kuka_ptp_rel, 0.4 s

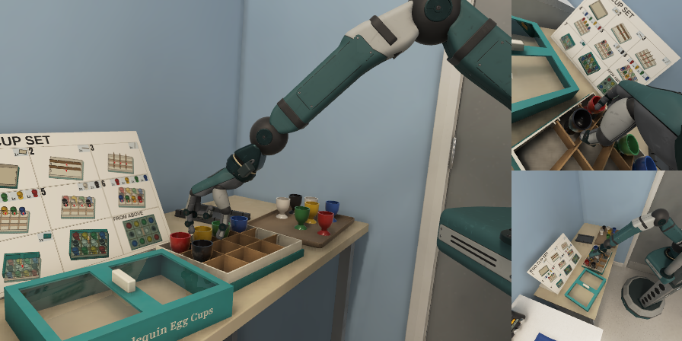R joints -68 43 93 7 6, 291 608 89, -6 4 -100, 46 89 1, 32, tips 15 14 124, 15 79 125, 7 43 74. Torso joints 618. Base. Camera -521 615 354, 98 -13 -16, -12 -99 6

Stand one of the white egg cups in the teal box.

PTP_REL {A1 7.13, A2 -1.26, A3 1.54, A4 -0.15, A5 -2.69}
